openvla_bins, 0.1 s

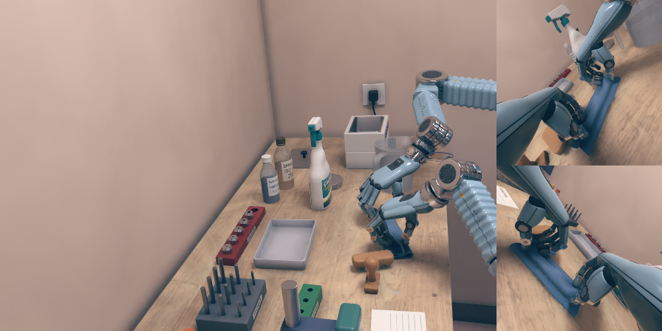R 366 126 1356, 20 90 38, -97 24 -6, 20, tips 17 71 126, 25 107 127, 7 107 127, -11 108 122, -27 110 107. L 362 179 1231, 21 92 32, 79 3 -61, 20, tips 17 -71 126, 25 -108 128, 7 -107 128, -11 -108 122, -28 -110 106. Camera 714, -13 -92 -38

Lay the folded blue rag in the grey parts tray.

129 121 125 128 128 128 61 128 127 127 128 128 128 128 128 128 128 128 128 128 128 128 129 121 125 126 129 125 59 128 128 128 128 128 128 128 128 128 128 128 128 128 128 128
